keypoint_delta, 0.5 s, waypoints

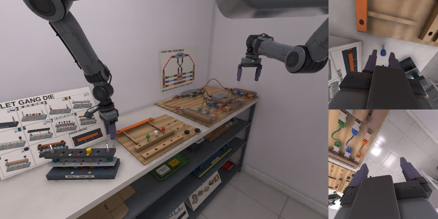R 500 232 962, 0 100 0, 100 0 -8, 94. L -265 409 660, 1 100 0, 67 0 -75, 36. Base. Camera 490, -1 40 92, 100 2 0

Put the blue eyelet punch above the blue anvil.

R501501500 L499518501499500500499499500 B500500500
